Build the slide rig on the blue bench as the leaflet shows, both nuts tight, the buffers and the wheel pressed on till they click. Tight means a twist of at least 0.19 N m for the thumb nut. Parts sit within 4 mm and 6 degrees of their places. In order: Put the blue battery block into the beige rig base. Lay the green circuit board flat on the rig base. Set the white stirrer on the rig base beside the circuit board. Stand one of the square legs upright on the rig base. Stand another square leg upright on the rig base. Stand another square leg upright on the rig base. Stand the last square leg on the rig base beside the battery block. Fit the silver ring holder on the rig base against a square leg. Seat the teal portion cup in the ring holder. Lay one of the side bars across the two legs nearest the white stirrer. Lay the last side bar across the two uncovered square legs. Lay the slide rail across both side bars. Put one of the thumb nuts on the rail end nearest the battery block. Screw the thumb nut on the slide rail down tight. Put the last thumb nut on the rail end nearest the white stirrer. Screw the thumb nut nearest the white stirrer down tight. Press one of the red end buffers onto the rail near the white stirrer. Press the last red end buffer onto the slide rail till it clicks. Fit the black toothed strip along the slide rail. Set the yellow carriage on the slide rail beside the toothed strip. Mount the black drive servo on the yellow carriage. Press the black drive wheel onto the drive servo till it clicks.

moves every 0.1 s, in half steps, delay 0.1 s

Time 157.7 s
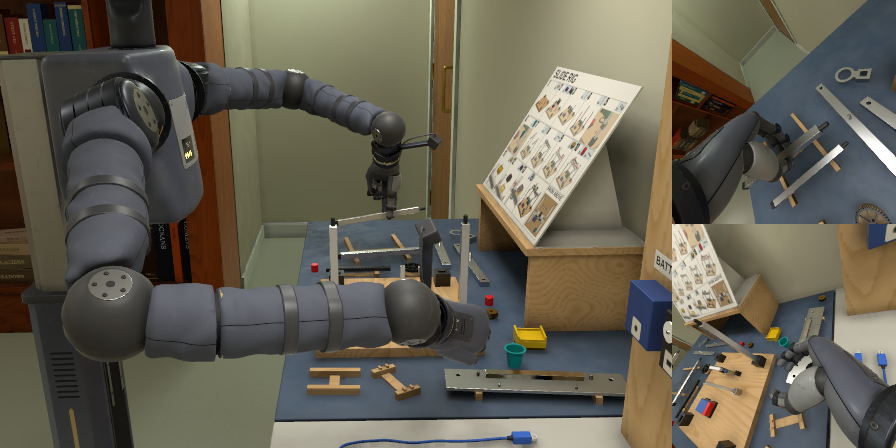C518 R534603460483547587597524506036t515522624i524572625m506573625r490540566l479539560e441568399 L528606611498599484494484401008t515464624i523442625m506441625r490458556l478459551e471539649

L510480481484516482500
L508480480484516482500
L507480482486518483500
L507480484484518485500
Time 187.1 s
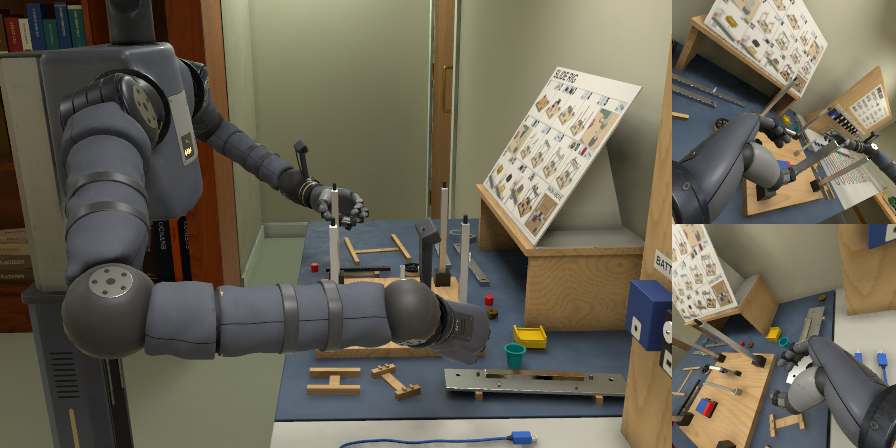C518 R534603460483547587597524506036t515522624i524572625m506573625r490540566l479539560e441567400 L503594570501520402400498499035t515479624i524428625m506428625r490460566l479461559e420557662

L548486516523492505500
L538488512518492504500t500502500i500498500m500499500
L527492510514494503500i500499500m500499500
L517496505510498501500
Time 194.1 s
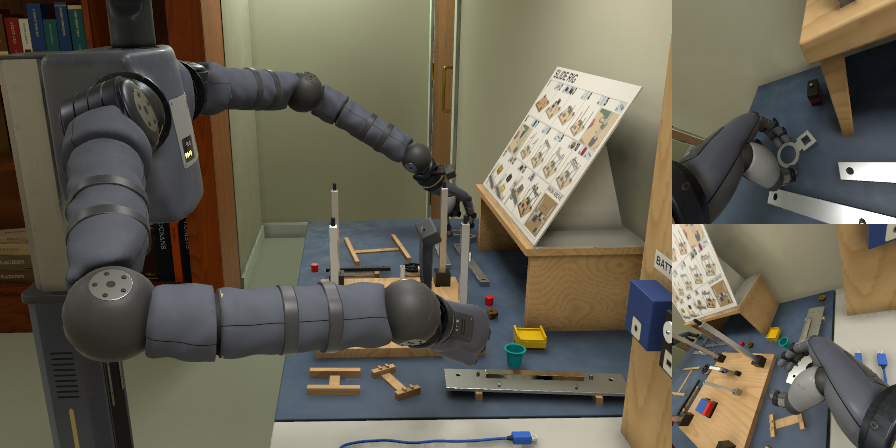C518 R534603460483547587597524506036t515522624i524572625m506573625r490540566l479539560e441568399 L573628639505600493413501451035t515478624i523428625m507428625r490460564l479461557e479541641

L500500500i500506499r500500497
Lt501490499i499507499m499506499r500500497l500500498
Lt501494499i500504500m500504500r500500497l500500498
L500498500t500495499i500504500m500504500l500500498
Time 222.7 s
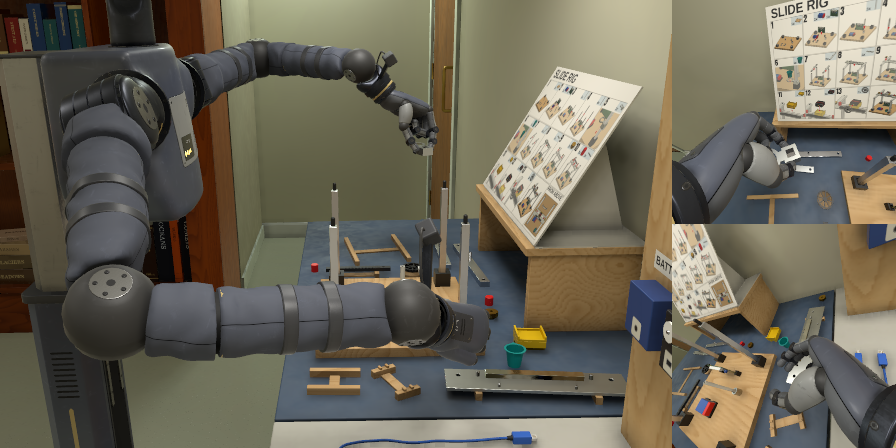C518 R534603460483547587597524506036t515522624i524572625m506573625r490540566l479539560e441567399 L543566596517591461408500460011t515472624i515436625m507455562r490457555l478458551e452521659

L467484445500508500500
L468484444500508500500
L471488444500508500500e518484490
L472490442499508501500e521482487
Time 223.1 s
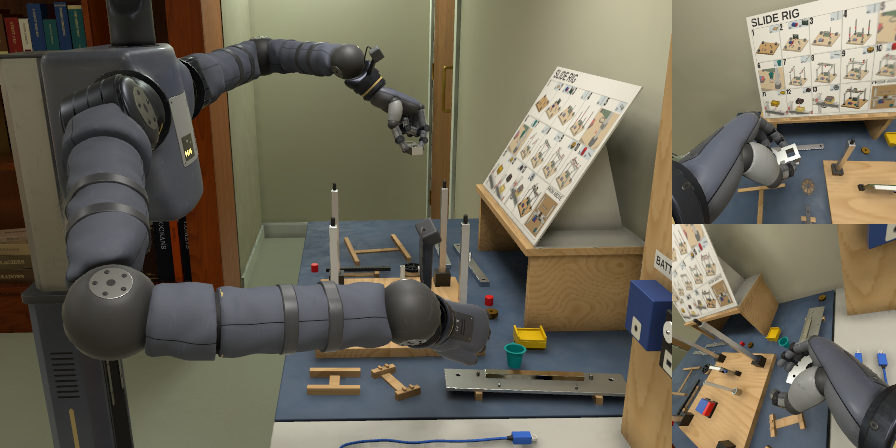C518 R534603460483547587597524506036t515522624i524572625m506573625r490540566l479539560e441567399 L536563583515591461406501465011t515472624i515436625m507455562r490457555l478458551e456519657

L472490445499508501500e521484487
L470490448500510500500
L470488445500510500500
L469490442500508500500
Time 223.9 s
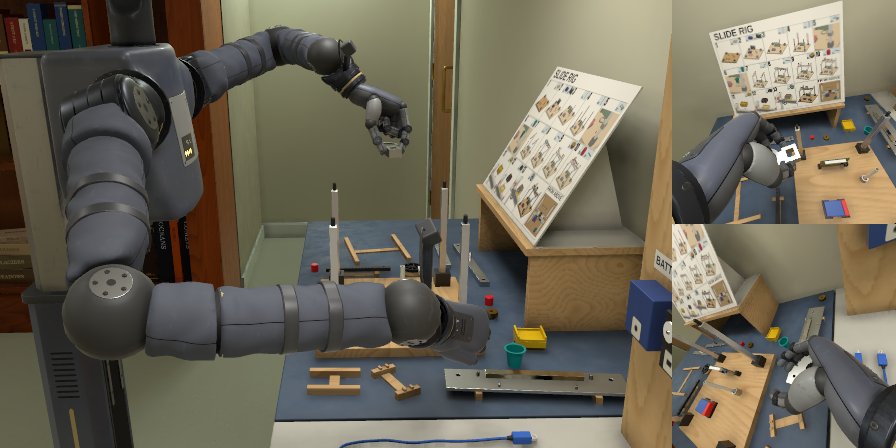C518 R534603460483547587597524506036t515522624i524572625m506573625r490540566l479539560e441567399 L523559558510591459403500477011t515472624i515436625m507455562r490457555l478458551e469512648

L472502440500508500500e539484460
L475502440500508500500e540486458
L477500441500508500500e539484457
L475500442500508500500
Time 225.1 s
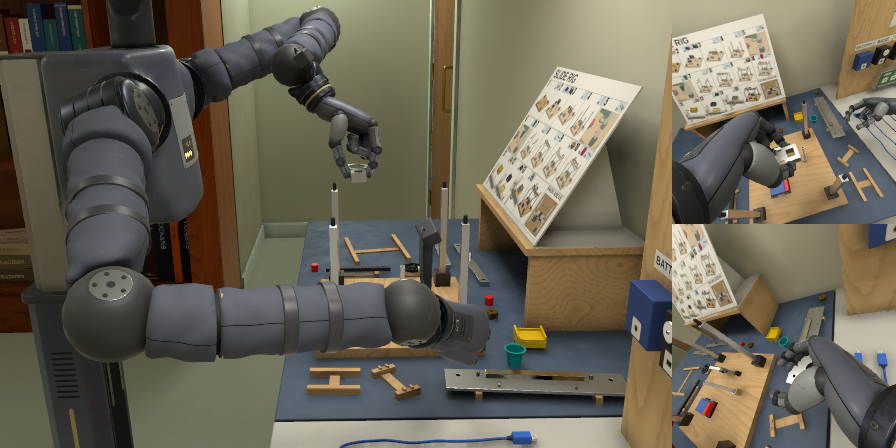C518 R534603460483547587597524506036t515522624i524572625m506573625r490540566l479539560e441567399 L505561518502591458400500495011t515471624i515436625m507455562r490457555l478458551e492504614

L468516444500508500500
L472524448500506500500
L477528458500504500500
L481528468500504500500
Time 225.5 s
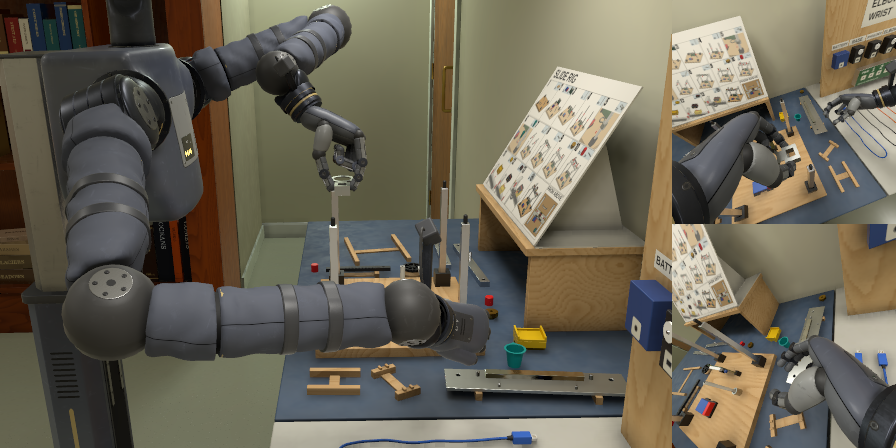C518 R534603460483547587597524506036t515522624i524572625m506573625r490540566l479539560e441567399 L499564506500590457400500500011t515471624i515436625m507455562r490457555l478458551e497506601

L486520478
L490512487
L494506494
hold
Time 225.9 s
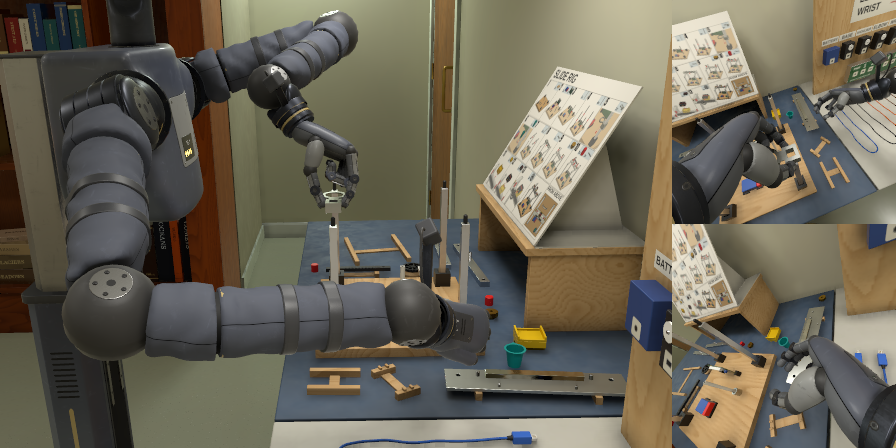C518 R534603460483547587597524506036t515522624i524572625m506573625r490540566l479539560e441567399 L496568501500591458400500501011t515471624i515436625m507455562r490457555l478458551e499508596

hold
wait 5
L499502501
L499506501
L499510501
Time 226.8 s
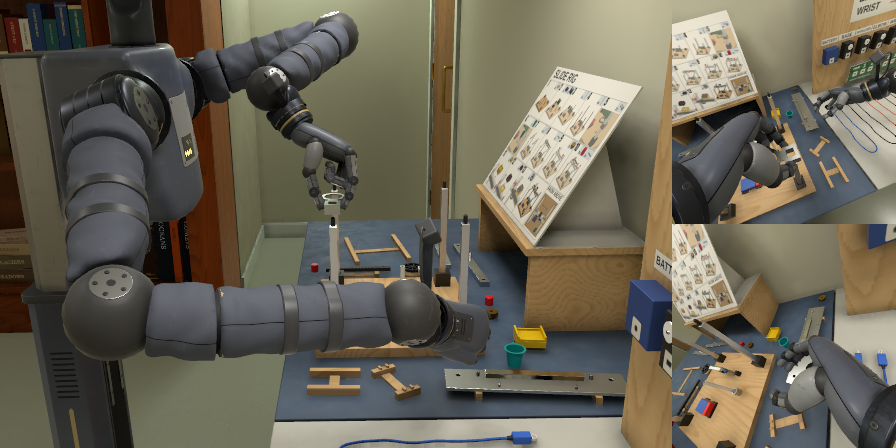C518 R534603460483547587597524506036t515522624i524572625m506573625r490540566l479539560e441567399 L496569501500590457400500501011t515471624i515436625m507455562r490457555l478458551e499508596

L500512503e500500500
L501512501
L500510500
L499510501
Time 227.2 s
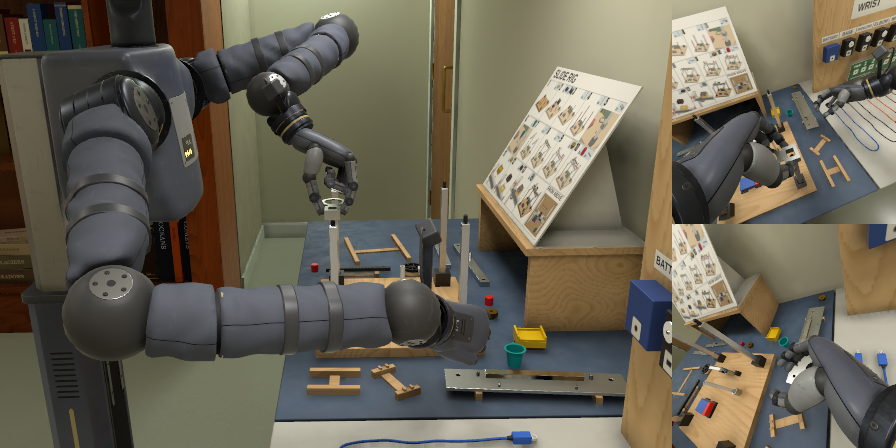C518 R534603460483547587597524506036t515522624i524572625m506573625r490540566l479539560e441567399 L496572502500591457400500501011t515471624i515436625m507455562r490457555l478458551e499509595

L499512501
L500510500
L500506500
hold
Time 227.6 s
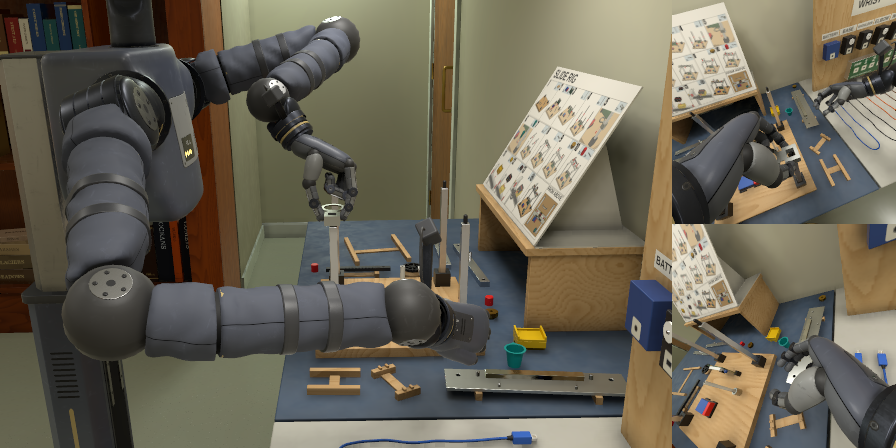C518 R534603460483547587597524506036t515522624i524572625m506573625r490540566l479539560e441567399 L496574502500590457400500501011t515471624i515436625m507455562r490457555l478458551e500511595

hold
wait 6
L500502500500498500500
L499504499
L500506497503498500500t502490498
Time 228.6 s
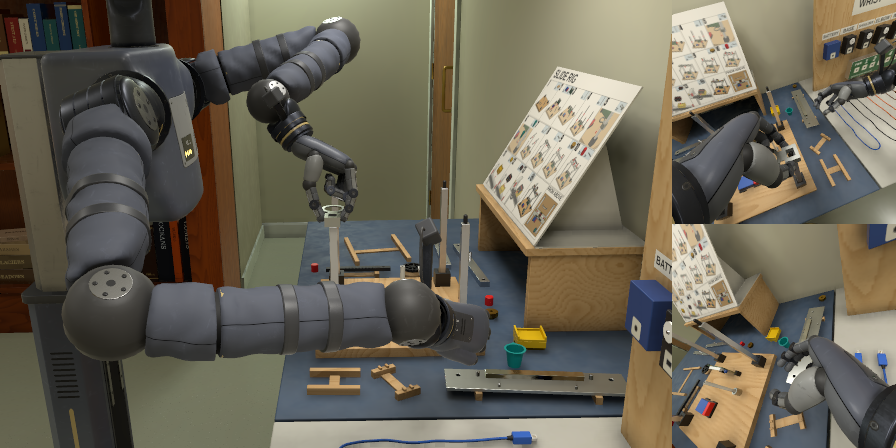C518 R534603460483547587597524506036t515522624i524572625m506573625r490540566l479539560e441567399 L496574502500591458400500501011t515471624i515436625m507455562r490457555l478458551e500511594

L501506499
L499506501500500500500
L499508504
L499510501
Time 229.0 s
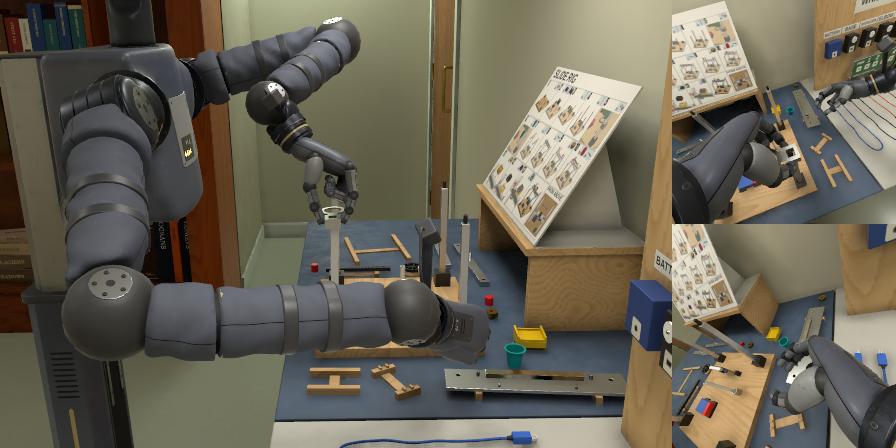C518 R534603460483547587597524506036t515522624i524572625m506573625r490540566l479539560e441567399 L496575502501591458400501500011t516472624i515437625m507455562r490457555l478458551e500511594

L500510500
L500506497
L500504497
hold
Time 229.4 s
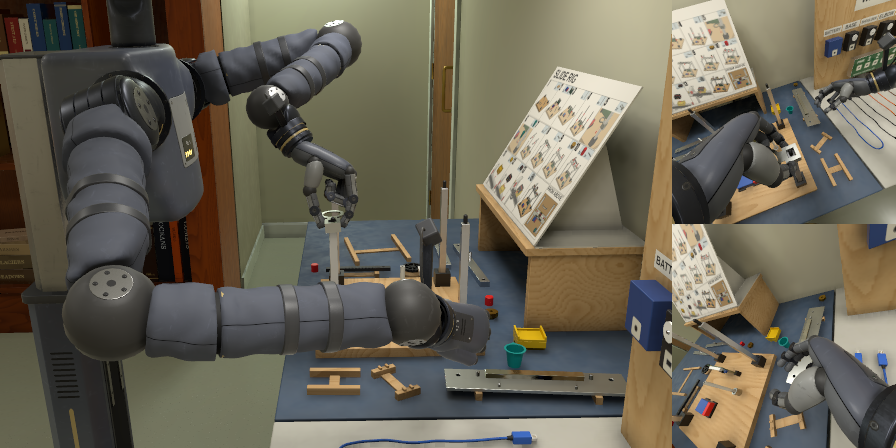C518 R534603460483547587597524506036t515522624i524572625m506573625r490540566l479539560e441567399 L496577501500591458400500500011t516472624i515437625m507455562r490457555l478458551e500512593

hold
hold
L501500501503502503500t500489497
L501500501504502507500
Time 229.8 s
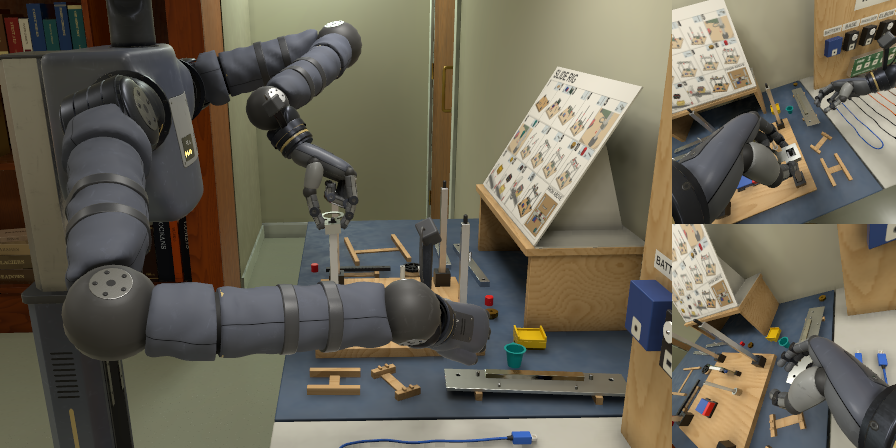C518 R534603460483547587597524506036t515522624i524572625m506573625r490540566l479539560e441567399 L496577501500591458400500500011t516472624i515437625m507455562r490457555l478458551e500512593

L500500503504502507500
L500500503503502506500
L501504501501502504500
L503510500
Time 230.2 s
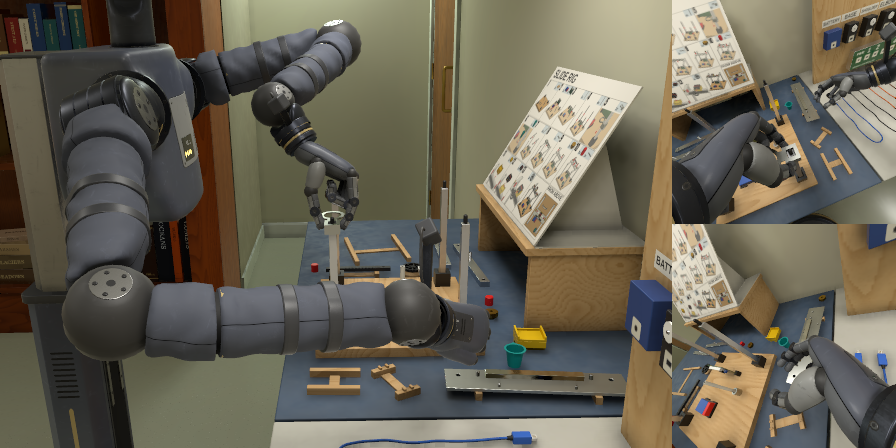C518 R534603460483547587597524506036t515522624i524572625m506573625r490540566l479539560e441567399 L496577502494592461400495502011t515472624i515437625m507455562r490457555l478458551e500512594

L503514500
L501512501
L501512501
L499512501e501500496
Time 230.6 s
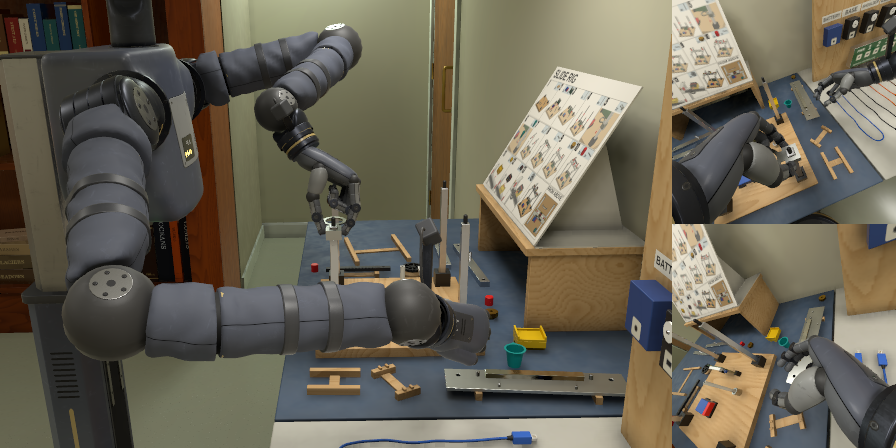C518 R534603460483547587597524506036t515522624i524572625m506573625r490540566l479539560e441567399 L496580502494592461400495502011t515472624i515437625m507455562r490457555l478458551e501514594

L499512501
L499512501
L497514500
L497512500
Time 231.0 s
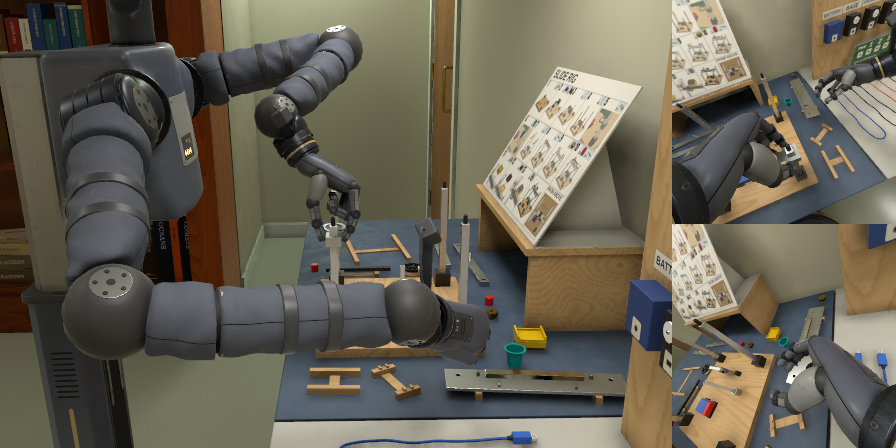C518 R534603460483547587597524506036t515522624i524572625m506573625r490540566l479539560e441567399 L496583502494592461400495502011t515472624i515437625m507455562r490457555l478458551e501515594

L497512500
L499512499
L500514500
L501512501
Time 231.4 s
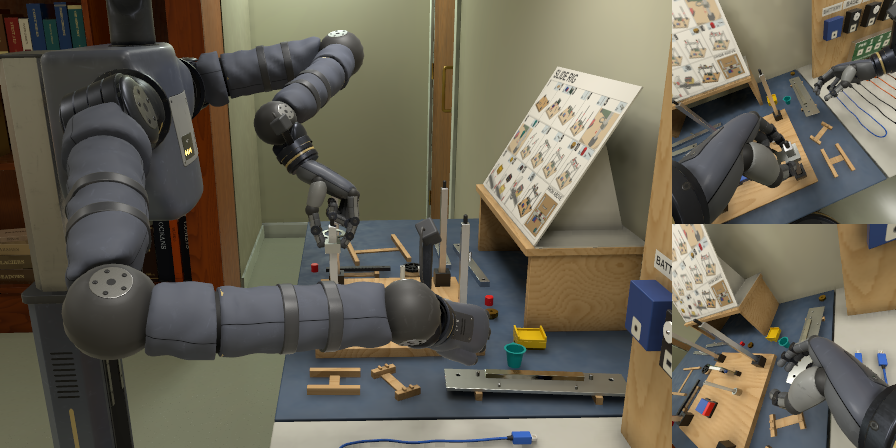C518 R534603460483547587597524506036t515522624i524572625m506573625r490540566l479539560e441567399 L496586502494592461400495502011t515472624i515437625m507455562r490457555l478458551e501518593

L501508501
hold
hold
hold
L499504501
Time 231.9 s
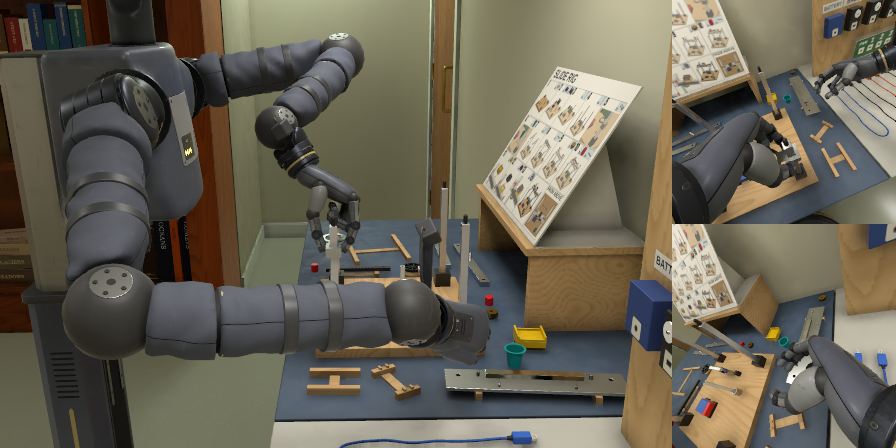C518 R534603460483547587597524506036t515522624i524572625m506573625r490540566l479539560e441567399 L496587502494592461400495502011t515472624i515437625m507455562r490457555l478458551e502518593

L499510501
L500518500
L500522500
L500524500e501510493
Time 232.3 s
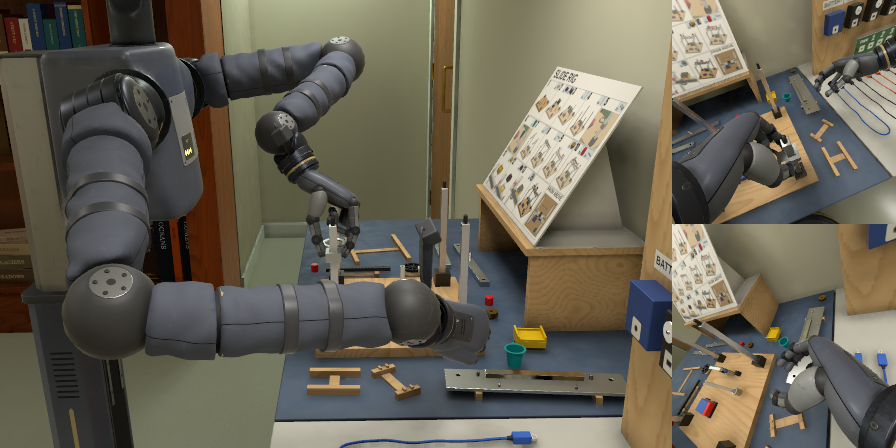C518 R534603460483547587597524506036t515522624i524572625m506573625r490540566l479539560e441567399 L496590502494592461400495502011t515472624i515437625m507455562r490457555l478458551e502520593

L499526499
L500524497
L500524500
L500524500
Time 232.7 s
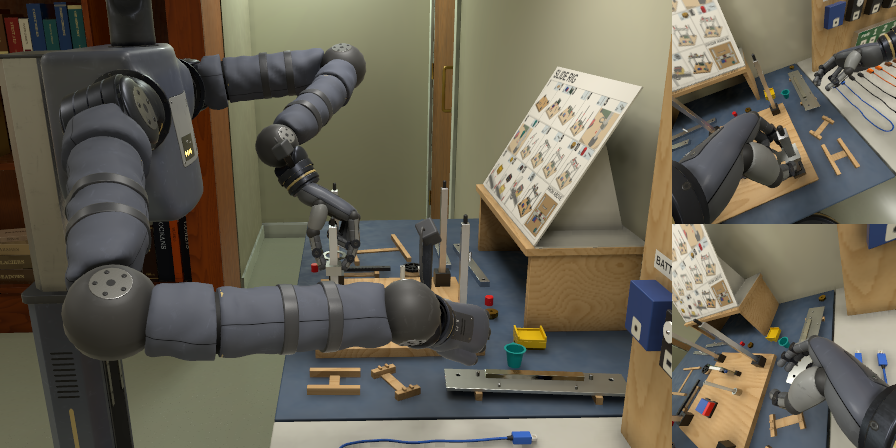C518 R534603460483547587597524506036t515522624i524572625m506573625r490540566l479539560e441567399 L496595502494592461400495502011t515472624i515437625m507455562r490457555l478458551e502523591

L499522501
L501522501
L501524499e501530501
L500524500e499538501
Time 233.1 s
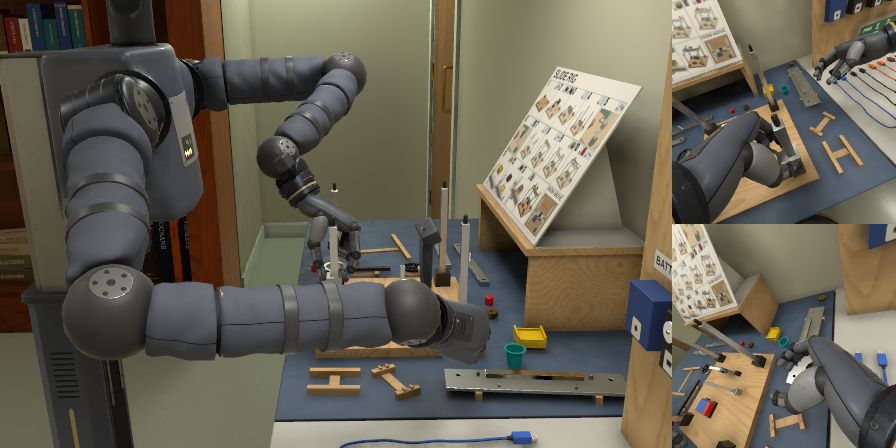C518 R534603460483547587597524506036t515522624i524572625m506573625r490540566l479539560e441567399 L496601502494592461400495502011t515472624i515437625m507455562r490457555l478458551e503528591

L500524500e499538504
L500524500
L500522500t500488497i502509498
L499518501
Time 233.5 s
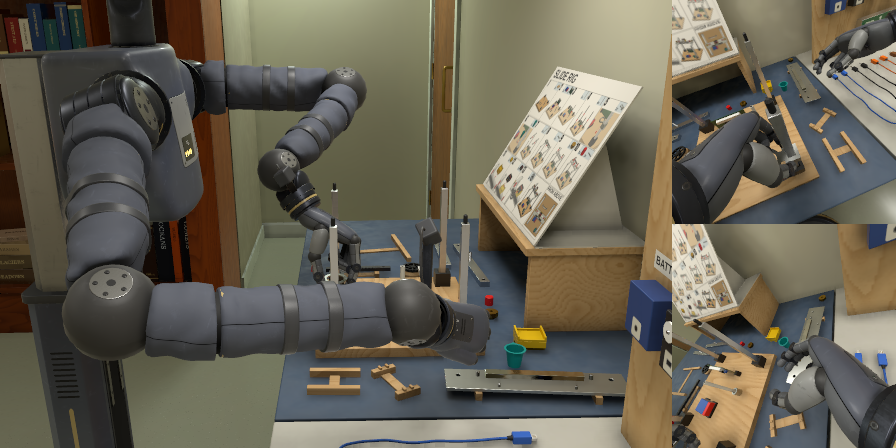C518 R534603460483547587597524506036t515522624i524572625m506573625r490540566l479539560e441567399 L496607501494592461400495502011t515472624i515436625m507455562r490457555l478458551e502536591

L499516501e497526506
L500512500e496532507
L501508501e496526507
L501504501e497514503
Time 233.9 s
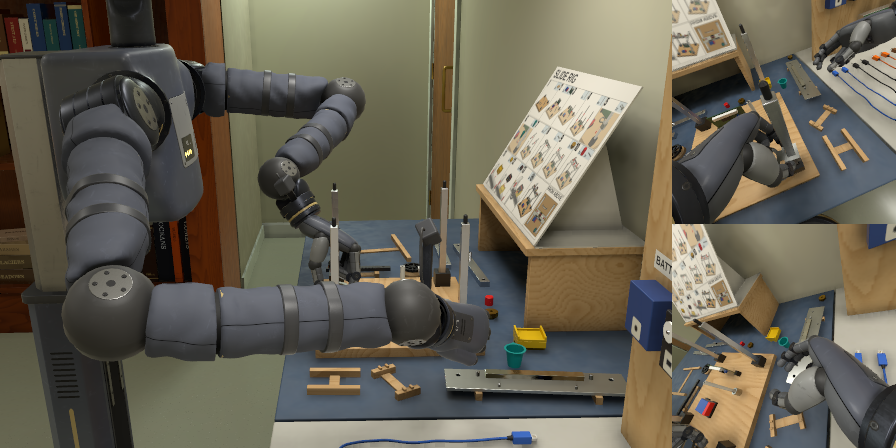C518 R534603460483547587597524506036t515522624i524572625m506573625r490540566l479539560e441567399 L496609502494592461400495502011t514471624i516436625m507455562r490457555l478458551e502540592

Le499506501
hold
L500500500
hold
L500504500
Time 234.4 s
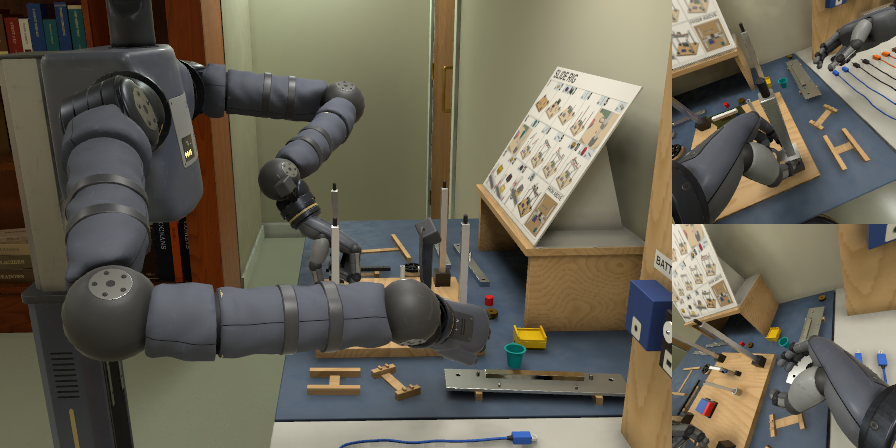C518 R534603460483547587597524506036t515522624i524572625m506573625r490540566l479539560e441567399 L496609502494592461400495502011t514471624i516436625m507455562r490457555l478458551e502542593

L497508500
L499514501
L499518501t502490497i501511497
L499518501
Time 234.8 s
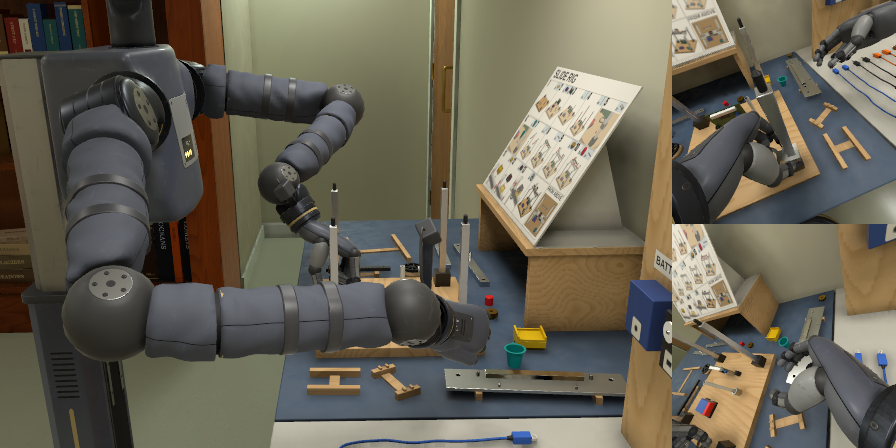C518 R534603460483547587597524506036t515522624i524572625m506573625r490540566l479539560e441567399 L496612502494592461400495502011t515471624i516436625m507455562r490457555l478458551e501544593

L500516500
L500516500
L500516500e494522503
L500514500e493528507
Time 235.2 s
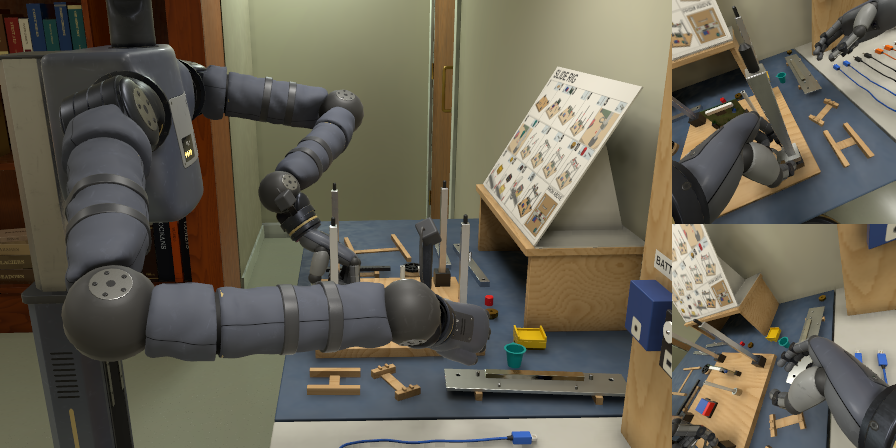C518 R534603460483547587597524506036t515522624i524572625m506573625r490540566l479539560e441567399 L496616502494592461400495502011t515471624i516436625m507455562r490457555l478458551e501548593

L500512500e494526506
L500510500e496516501
L500506500e497508500
hold
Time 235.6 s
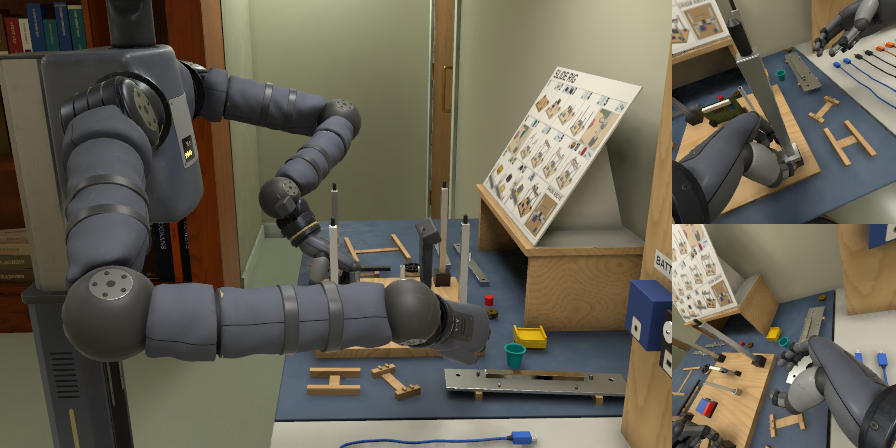C518 R534602460483547587597524506036t515522624i524572625m506573625r490540566l479539560e441567399 L496618502494592461400495502011t515471624i516436625m507455562r490457555l478458551e500552594

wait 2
Lt500495499i500505499
Lt500499500i500500501
Lt500501500i500498500
Lt500503500i500498500
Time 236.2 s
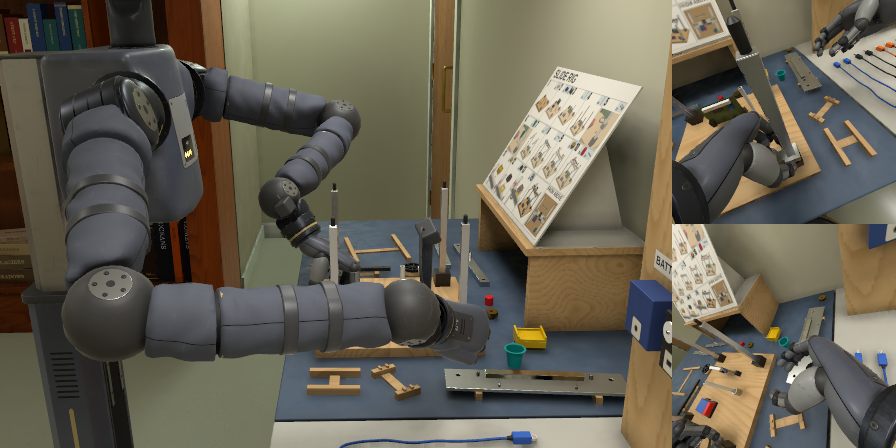C518 R534603460483547587597524506036t515522624i524572625m506573625r490540566l479539560e441568399 L496618502494592461400495502013t515472624i515435626m507455562r490457555l478458551e500552594

Lt500504500i500497499
Lt500508500i500492500m500501503r500501502l500501501
Lt500513500i500486500m500502507r501504504l501503503
Lm500502507r500501505l500501504
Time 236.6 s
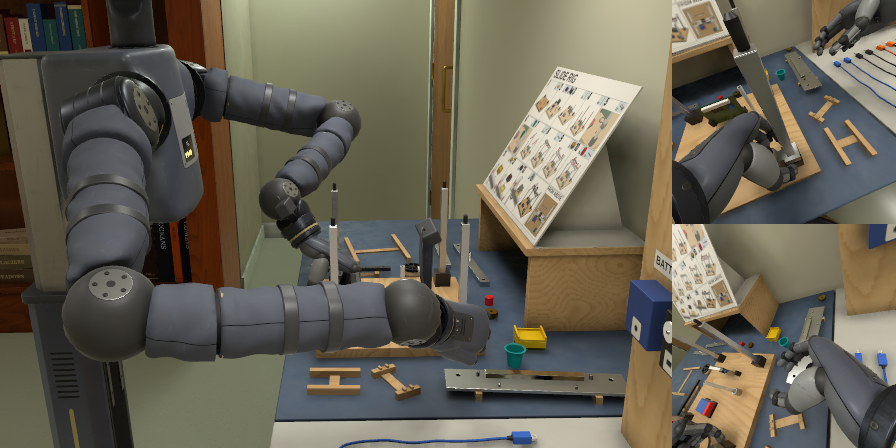C518 R534603460483547587597524506036t515522624i524572625m506573625r490540566l479539560e441568399 L496618502494592461400495502026t515481624i515425626m507456566r490459558l478460552e500552594

Lm500501507r500501503l500501503
Lm500500505r500499504l501501505
Lr500500504l501501504
Lm500499502l501500504
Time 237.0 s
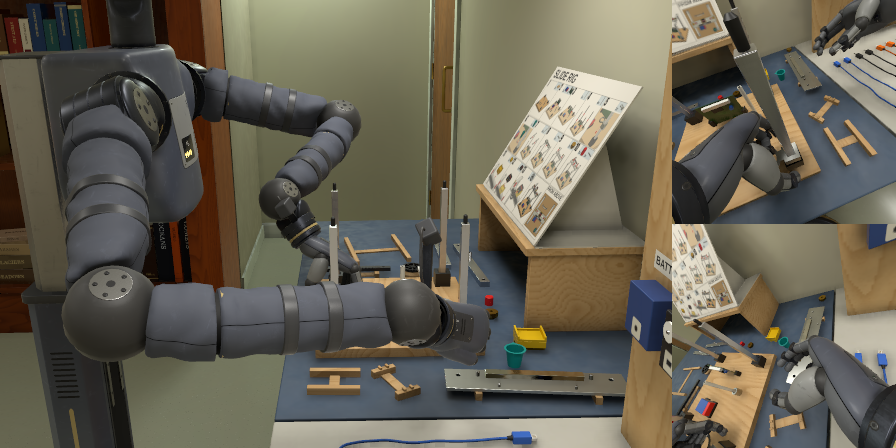C518 R534603460483547587597524506036t515522624i524572625m506573625r490540566l479539560e441568399 L496618502494592461400495502035t515488624i515419625m507457573r490459563l479461558e500552594

Lr500500502
Ll500500501
Lr500501501
Lr500501501
hold
L501494501
L500484503
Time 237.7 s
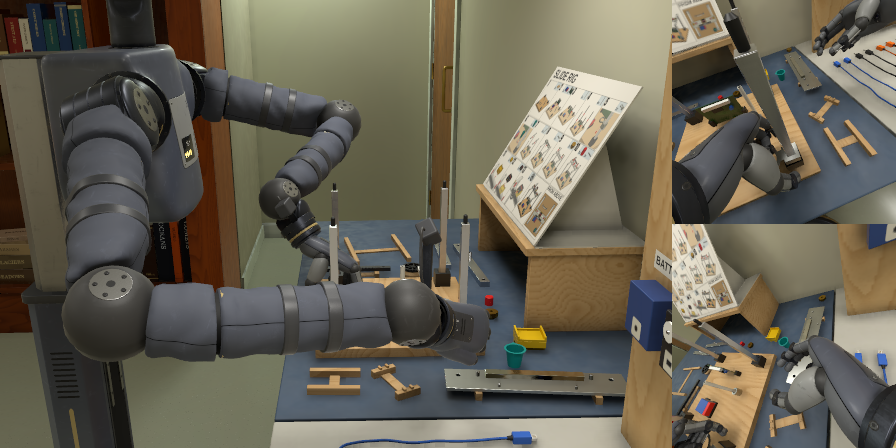C518 R534603460483547587597524506036t515522624i524572625m506573625r490540566l479539560e441568399 L496618502494592461400495502035t515488624i515419625m507456574r490460566l479461560e500552594

L499470504
L499456510
L497450511e506464511
L497448511
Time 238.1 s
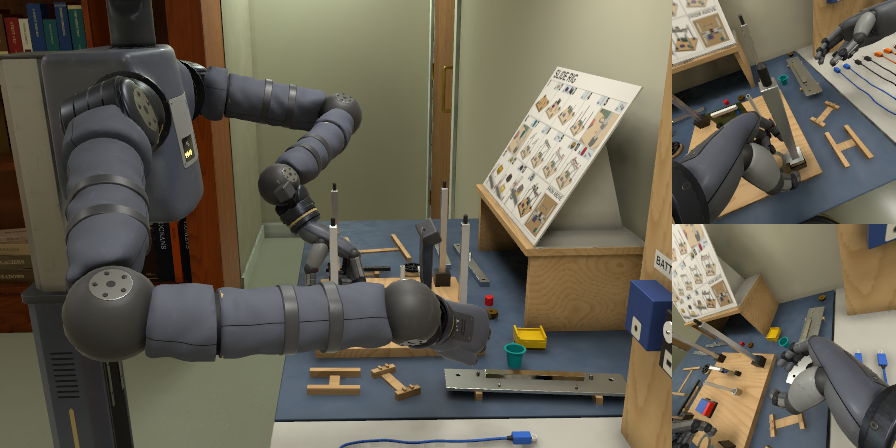C518 R534603460483547587597524506036t515522624i524572625m506573625r490540566l479539560e441568399 L496609503494592461400495502035t515488624i515419625m507456574r490460566l479461560e501546596

L496450510
L494448509
L496452507
L497460509e502468507
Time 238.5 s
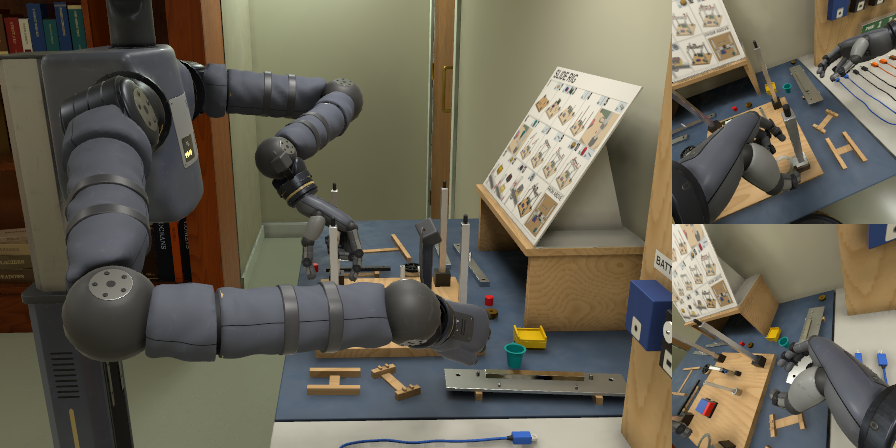C518 R534603460483547587597524506036t515522624i524572625m506573625r490540566l479539560e441568399 L495598505494592461400495502035t515488624i515419625m507456574r490460566l479461560e501540599

L500468508
L500478506
L500488503
hold
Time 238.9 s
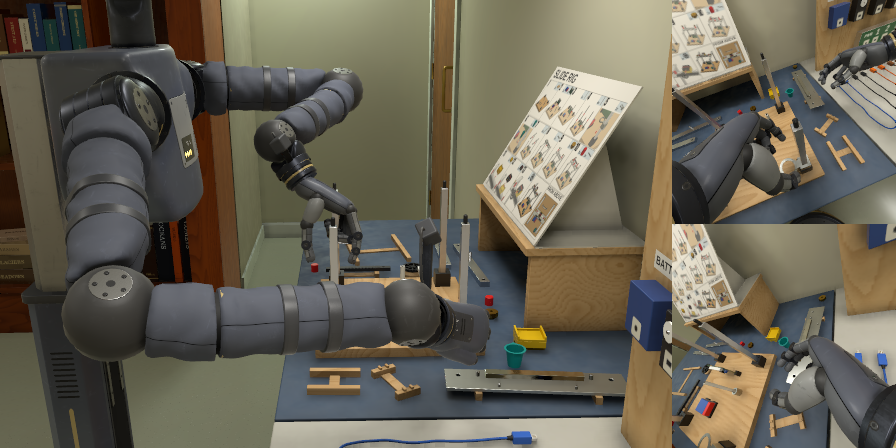C518 R534603460483547587597524506036t515522624i524572625m506573625r490540566l479539560e441567399 L495593507494592461400495502035t515488624i515419625m507456574r490460566l479461560e501536600

L500498500
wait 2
Rt500499500i500502500m500499500
Rt500492501i499510502m499490494
Rt500480502i496522502m498478479
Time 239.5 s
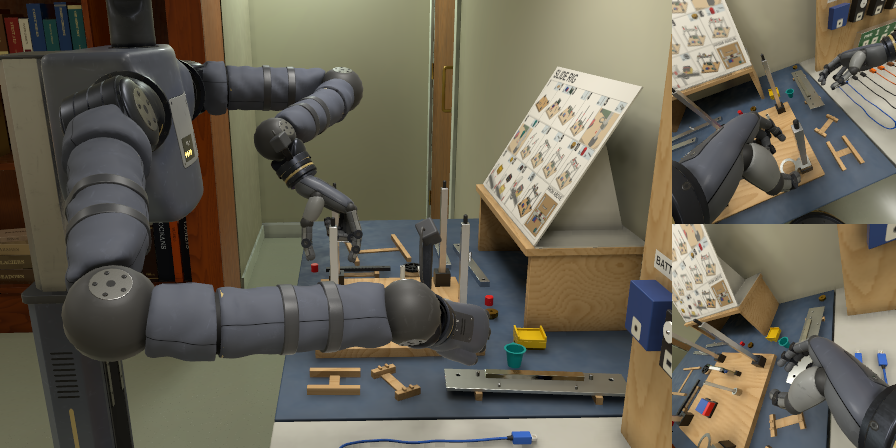C518 R534603460483547587597524506038t515519625i523576626m506569624r490540566l479539560e441567399 L495593507494592461400495502035t515488624i515419625m507456574r490460566l479461560e501536600

Rt500472500i495527499m500473460
Rt500476497i494521496m501483462
Rt500486497i495510497
Ri497504498m500500489
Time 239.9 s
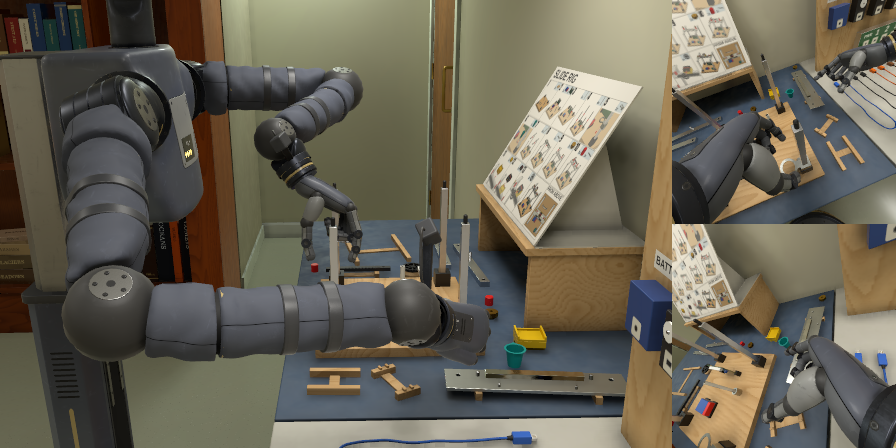C518 R534603460483547587597524506069t515490624i516605624m506543580r490540566l479539560e441567399 L495593507494592461400495502035t515488624i515419625m507456574r490460566l479461560e501536600

hold
hold
hold
R504500504497496497500t500501501i500499501m500500499 L501486504
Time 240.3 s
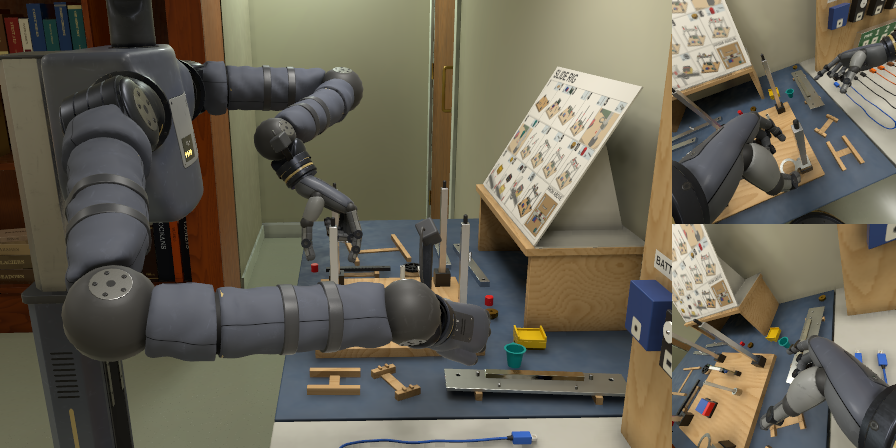C518 R534603460483547587597524506072t515488623i515606623m506543575r490540566l479539560e441567399 L495593507494592461400495502035t515488624i515419625m507456574r490460566l479461560e501536600

R510500507494492494500t500504501i500496502 L503468511
R517500511489488492500 L506448517
R523500514483484489500t500504501i500495501 L507434521e492450526
R526498514484484487500t500505502i500497501 L506428523
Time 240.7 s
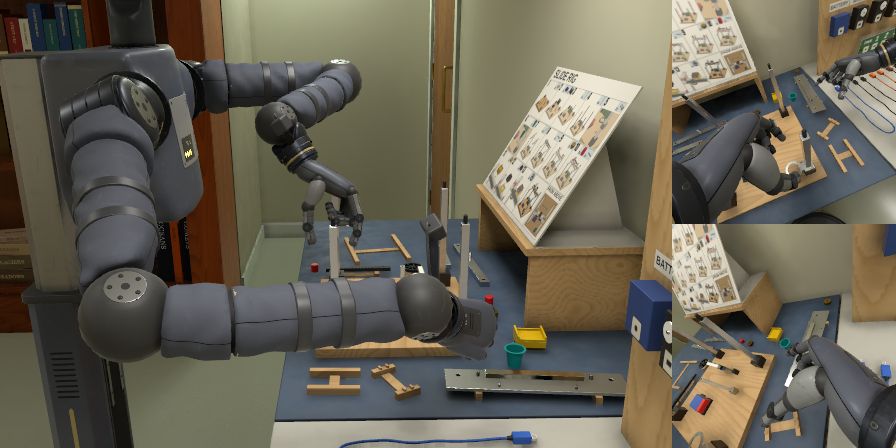C518 R538603462479555581597519512065t515492624i515600626m506543574r490540566l479539560e446569402 L496583510494592461400495502035t515488624i515419625m507456574r490460566l479461560e500529605

R524498512484484487500t500514503i500489502m500500498r500500498l500501498 L506428523
R523500511483482486500t500503500i500500499m501500500r499500500l500501500 L506430523
R523504514483482486500i500501499m500500501r500500501 L510436527503500500500
R526502514484484487500t500497498i500502498r500500501l500500501 L520456542504500499500e478468548
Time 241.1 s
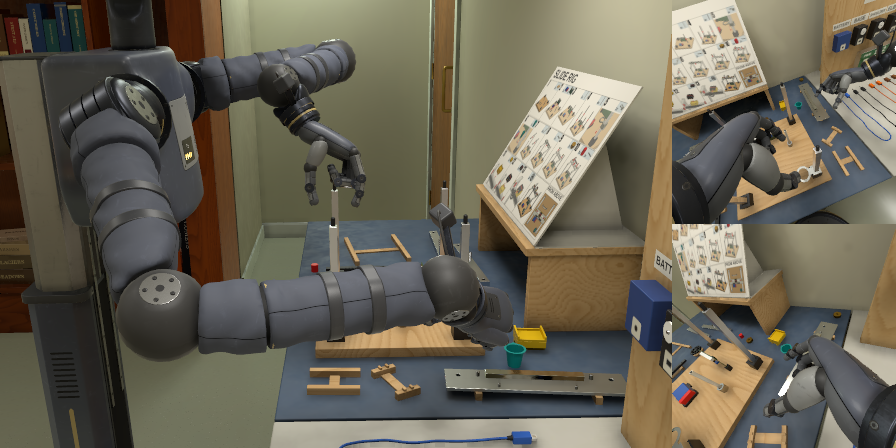C518 R543604465475566570597511524056t515499625i515595626m506543574r490540566l479540560e454571406 L497567515495592462400495502035t515488624i515419625m507456574r490460566l479461560e497519612

R524500515483484489500t500501499i500497499 L531478558506500497500e471482564
R523500517481484488500t500503500i500496500 L533490566506500497500e466494570
R521502518483484486500t500504500i500494500 L532492567506500497500
R521500515483484486500t500504500i500494500 L536486566507500498500
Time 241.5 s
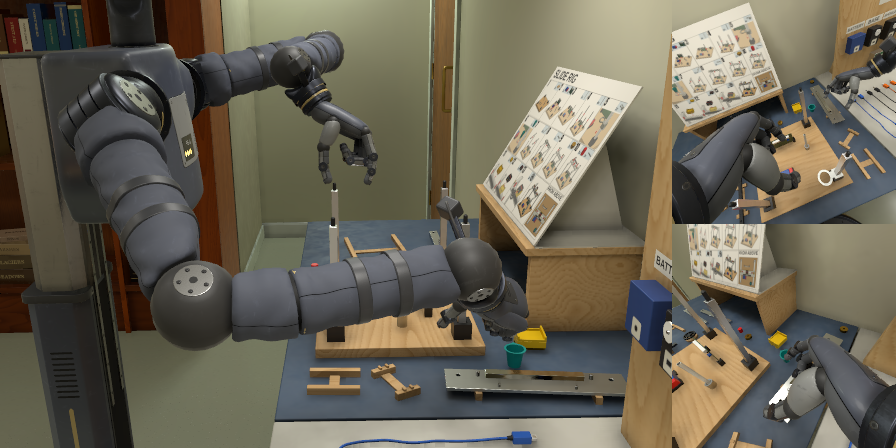C518 R548604468474577558594506534051t515501625i516590625m506543574r490540566l479539560e461570410 L504564529496594466400497502035t515488624i515419625m507456574r490460566l479461560e490517626

R521502515484484487500t500504500 L538484565508500497500
R524506518484484487500t500504500i500497500 L539486563507500496500
R526512522484482487500t500504500i500496500 L541488564506500497500
R529514525483482486500t500504500 L538488567507500498500
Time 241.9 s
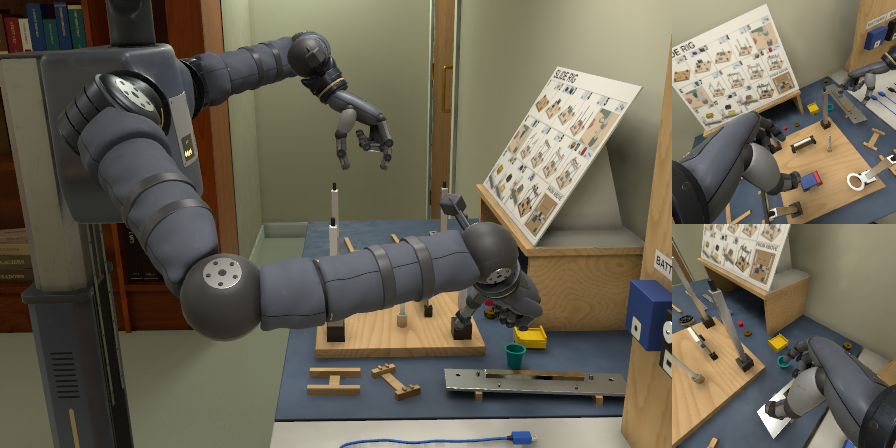C518 R553606471475586545589502546043t515506625i516585625m506543574r490540566l479539560e468570415 L513561543498596471400499502035t515488624i515419625m507456574r490460566l479461560e480518639

R529516528483484486500t500504500i500497500 L535490567507500498500e455498543
R530520529484484487500 L535498565507500498500
R529522528484484487500t500503500i500497500 L535506565507500498500
R530522526483484486500t500503500 L536514566507498498500
